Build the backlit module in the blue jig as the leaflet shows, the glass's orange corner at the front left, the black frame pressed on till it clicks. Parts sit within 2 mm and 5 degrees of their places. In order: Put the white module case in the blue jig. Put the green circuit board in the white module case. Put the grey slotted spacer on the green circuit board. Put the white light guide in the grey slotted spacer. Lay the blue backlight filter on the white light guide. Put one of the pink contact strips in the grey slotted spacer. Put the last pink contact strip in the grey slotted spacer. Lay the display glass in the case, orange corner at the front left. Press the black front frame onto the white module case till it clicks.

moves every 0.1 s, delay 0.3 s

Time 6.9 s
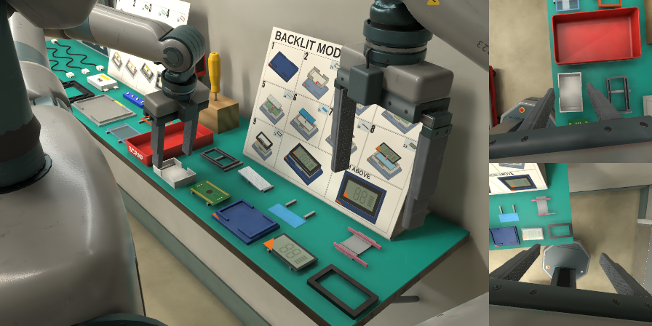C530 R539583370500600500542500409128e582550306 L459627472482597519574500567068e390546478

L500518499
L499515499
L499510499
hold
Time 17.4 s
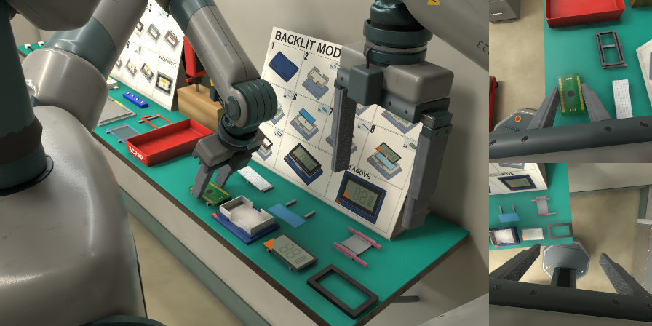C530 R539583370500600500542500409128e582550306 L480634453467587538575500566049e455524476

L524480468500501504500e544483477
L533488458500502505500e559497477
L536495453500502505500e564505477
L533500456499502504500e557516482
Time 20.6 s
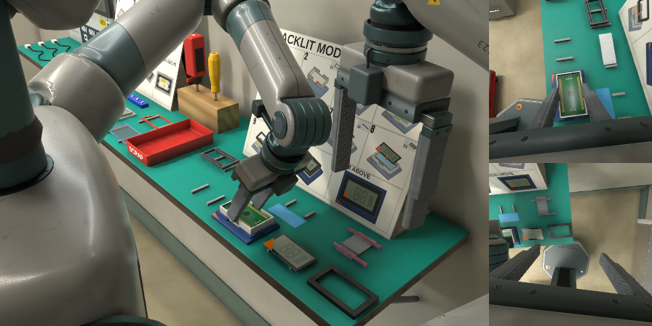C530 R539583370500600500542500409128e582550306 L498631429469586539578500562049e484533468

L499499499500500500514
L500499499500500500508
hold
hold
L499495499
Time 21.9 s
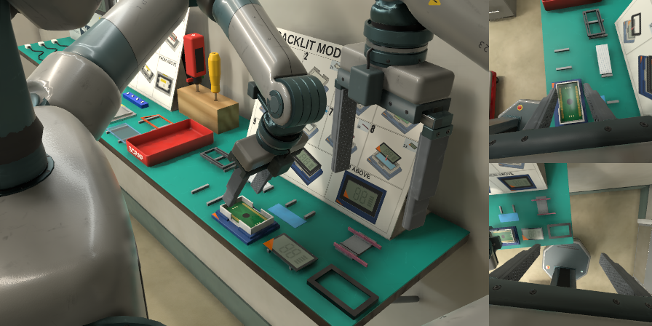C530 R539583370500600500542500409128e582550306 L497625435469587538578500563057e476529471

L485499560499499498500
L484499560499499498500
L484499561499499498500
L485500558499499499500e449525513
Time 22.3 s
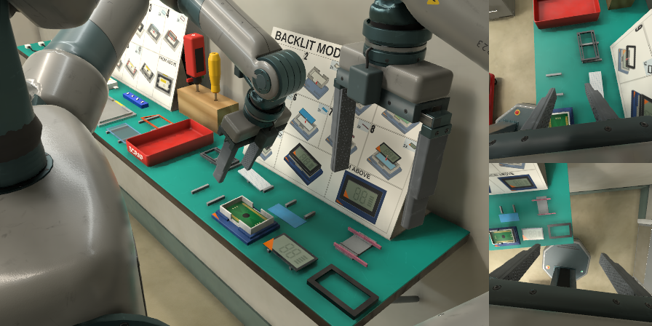C530 R539583370500600500542500409128e582550306 L492624455470589535577501564062e454528478

L486500554500499499500
L489503545500499499500
L491506534
L494507522
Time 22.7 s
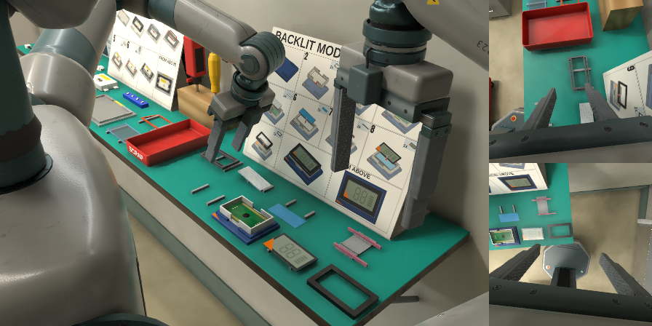C530 R539583370500600500542500409128e582550306 L487624475471590532576501565062e434534483

hold
hold
hold
hold
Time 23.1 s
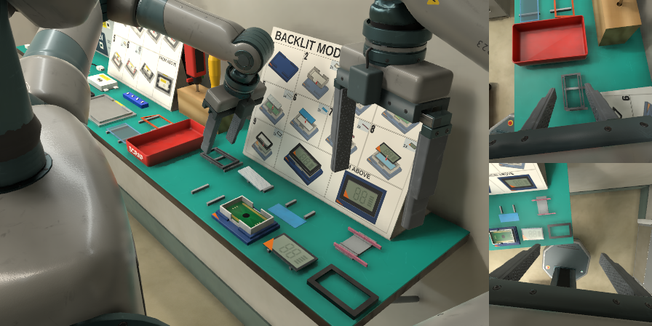C530 R539583370500600500542500409128e582550306 L484626486472591531575501566062e424540485

L499507500
L499514500500502499500
L499517500
L499514499
L500509499
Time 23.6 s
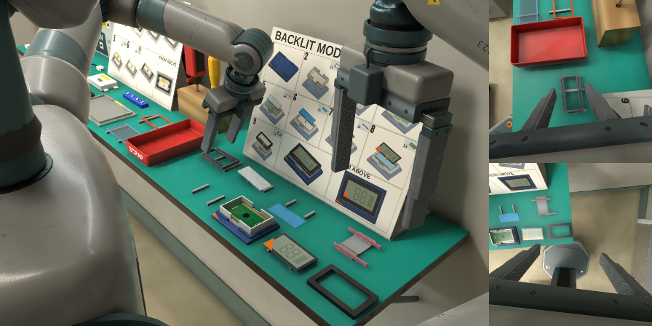C530 R539583370500600500542500409128e582550306 L484627487472590532575500566062e424541485

L500506498500500500500
hold
hold
L499499499
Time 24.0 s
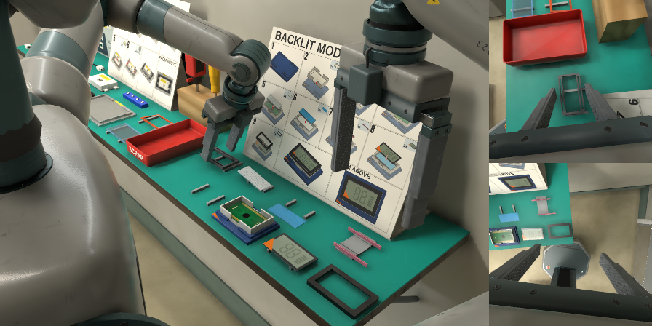C530 R539583370500600500542500409128e582550306 L483632487473591532576500565062e424543486

L499499499500500500478
hold
hold
hold
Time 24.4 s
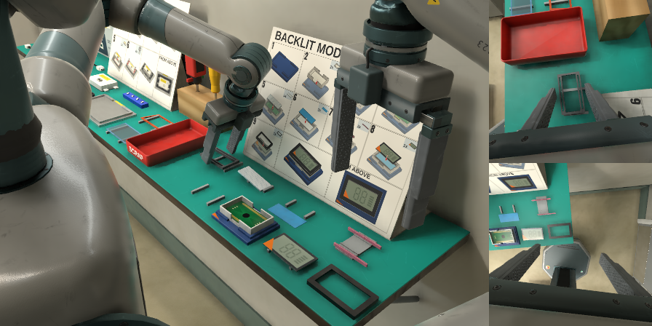C530 R539583370500600500542500409128e582550306 L484633487473591532576500565062e425543486

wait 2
L500492499
L500485498e499498499
L501476494e499494498
L502471485501501500500e503489497
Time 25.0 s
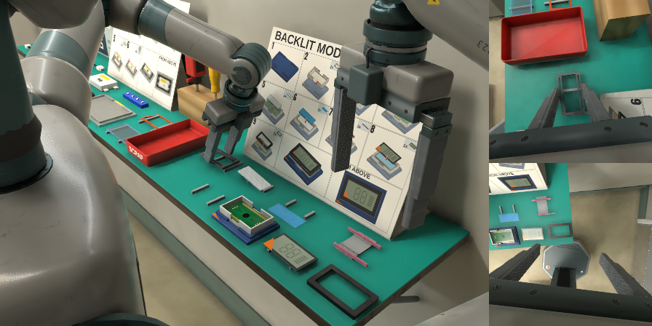C530 R539583370500600500542500409128e582550306 L484634487473591532576500565049e425543486

L507475469502501500500e518480495
L511483451503501500500e533476494
L515491439503500499500e548475491
L516496433502500499500
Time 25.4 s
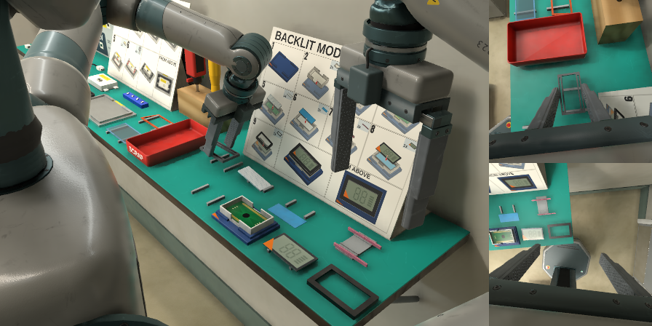C530 R539583370500600500542500409128e582550306 L484627486473591532576500564049e424541485

L516498431502501499500
L516500430e569475478
L516500430502501499500e573477473
L516500431e573481469
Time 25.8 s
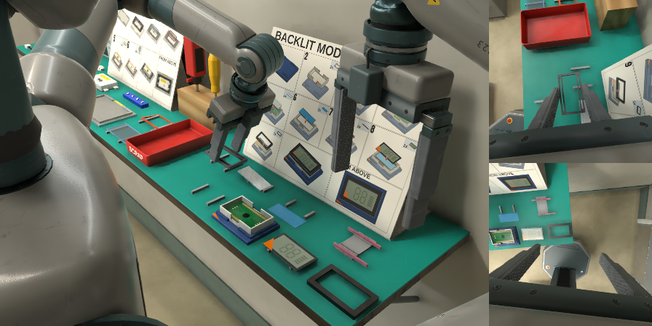C530 R539583370500600500542500409128e582550306 L489623468474589537577496564049e437532483

L514501437501500499500e568485467
L512502445501500499500e559490469
L509506459
L506509473
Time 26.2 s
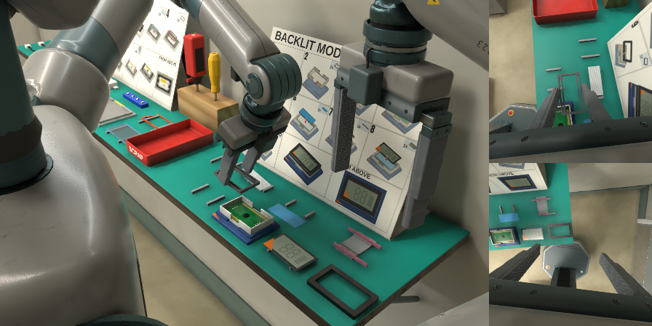C530 R539583370500600500542500409128e582550306 L495623446475588540578494562049e461523474

L503508485
hold
L499501497500500500500
hold
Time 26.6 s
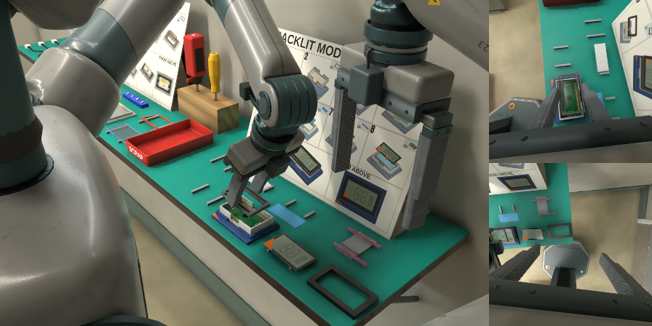C530 R539583370500600500542500409128e582549306 L498625431476588541578492562049e478521465

hold
L500499499
L500500499
L500502499
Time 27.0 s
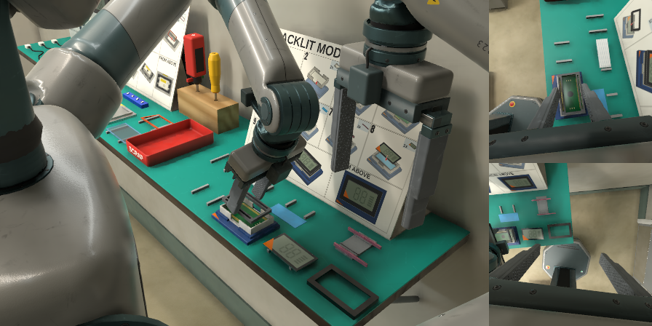C530 R539583370500600500542500409128e582549306 L499626429476588541578492562049e480521464

L499504499e503508503
L499505499e504510503
L500504499e504510502
L501502498e504508501
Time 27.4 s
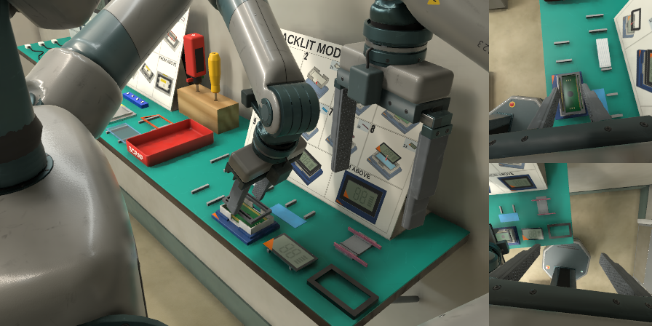C530 R539583370500600500542500409128e582549306 L499627429476588541578492562049e481521464

L501501498499500499500e499507504
L500501498497500497500
L498502499496500497500
L497501498
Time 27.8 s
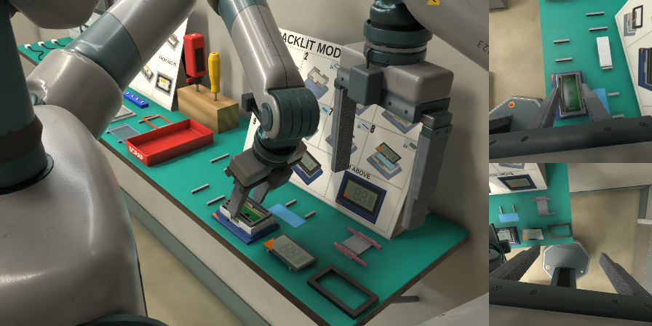C530 R539583370500600500542500409128e582550306 L499628429476588541578492562049e482524465

L498501498497500501500
L499501498496500504500
L500503499495500506500
L500505500
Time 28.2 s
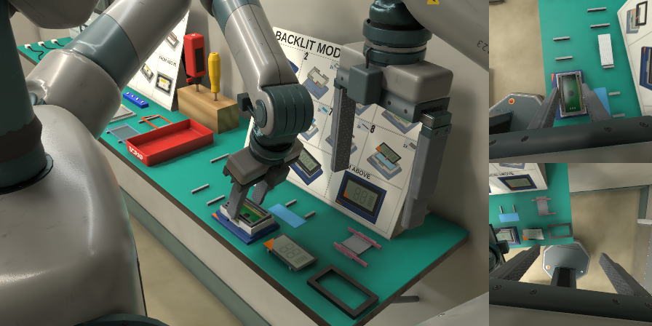C530 R539583370500600500542500409128e582549306 L498629429478590538578493562049e478525467

L500506500
hold
hold
hold
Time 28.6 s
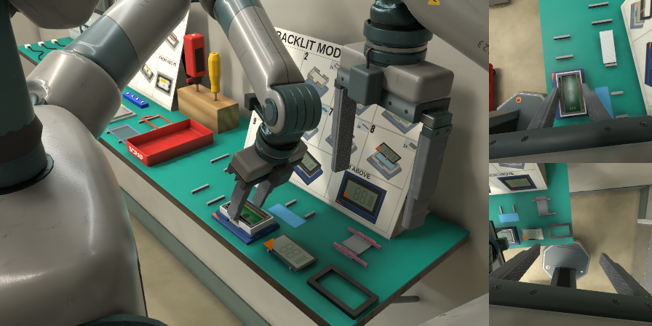C530 R539583370500600500542500409128e582550306 L499630429473590533578500563049e478527469

hold
L499499499500500500514
L499499499500500500508
hold
hold
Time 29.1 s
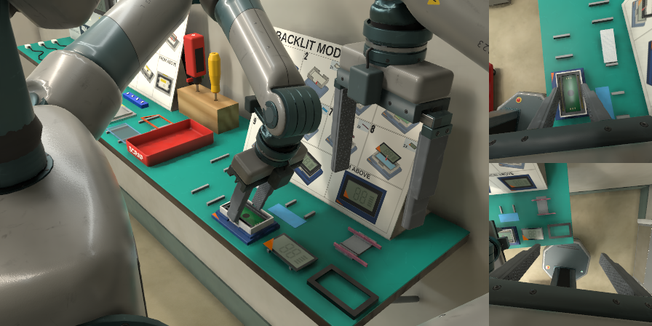C530 R539583370500600500542500409128e582549306 L499631429473590533578500563049e478528469

L500495499
L500489499500499500500
L501483504
L501479514498500499500e473495511
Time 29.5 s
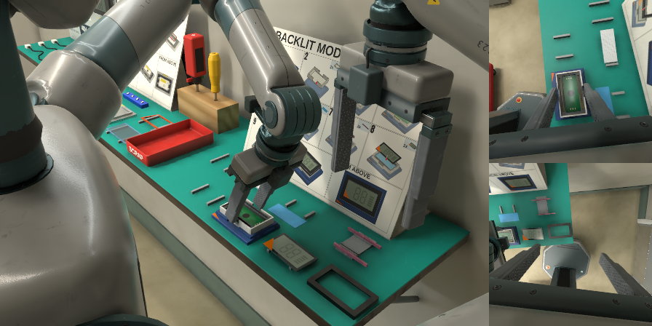C530 R539583370500600500542500409128e582549306 L498631429473591533578500563057e478528469

L503482529497502498500e459502520
L504488543496503497500e448511527
L506495553496503496485e445514526
L507498557496503496500e448508519
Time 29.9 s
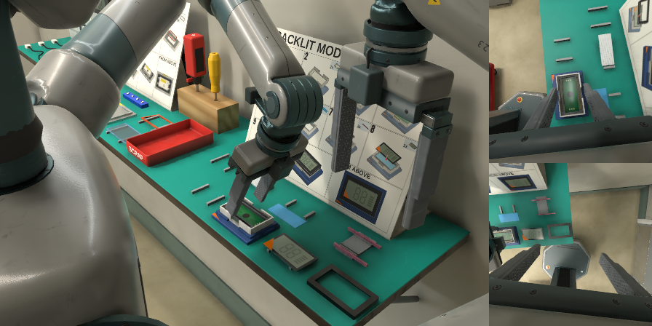C530 R539583370500600500542500409128e582549306 L499627430473591532578500563057e474525470

L507499556496503496500e452507515
L506500552497503497500
L505503543497503497500
L504506533
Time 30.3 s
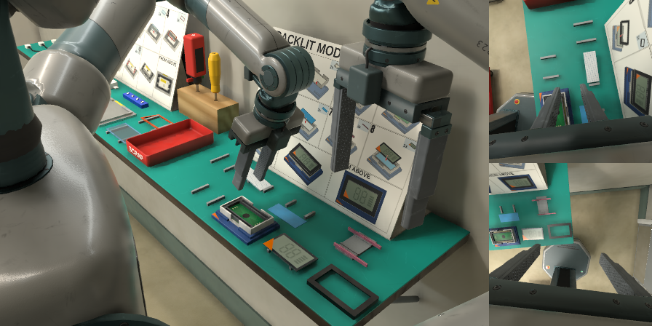C530 R539583371500600500542500409128e582550306 L501624449479594527580501560042e451529479

L502507521499502498500
L501504510
L500501503
hold
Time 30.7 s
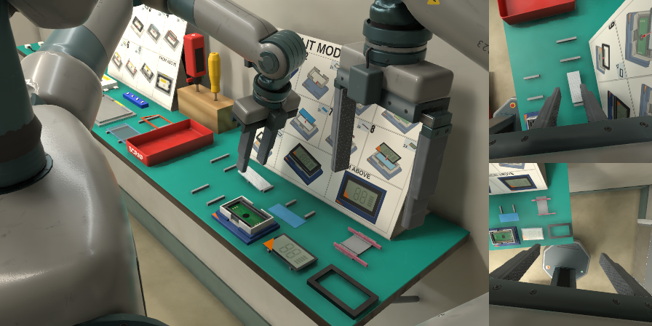C530 R539583370500600500542500409128e582550306 L503626464482595524582501558042e442533482

hold
L501500498503499501500
L502501497505498503500
L503504496508497506500
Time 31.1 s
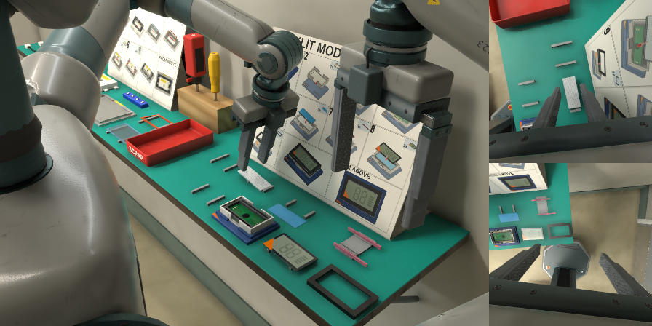C530 R539583370500600500542500409128e582550306 L503627465483596524582500557042e441533483

L502506497510497507500
L500507498510497507500
L499507499509497506500
L499509499
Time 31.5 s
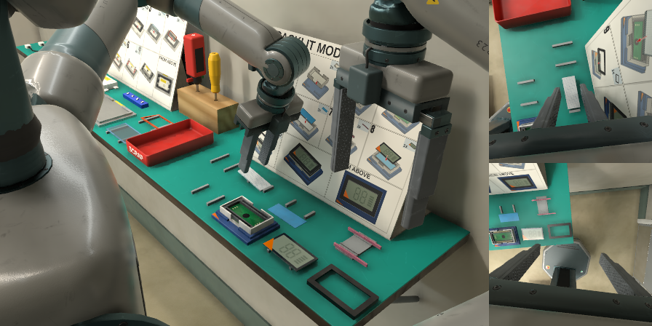C530 R539583370500600500542500409128e582550306 L504628465479593529581500559042e447532481

L498511499e514508499
L499510499
L499507499
hold
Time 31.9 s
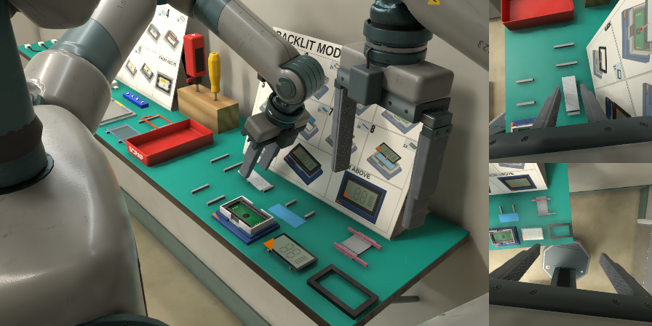C530 R539583370500600500542500409128e582549306 L504631465472589537579500562042e458530478

hold
hold
L500499499500500500479
hold
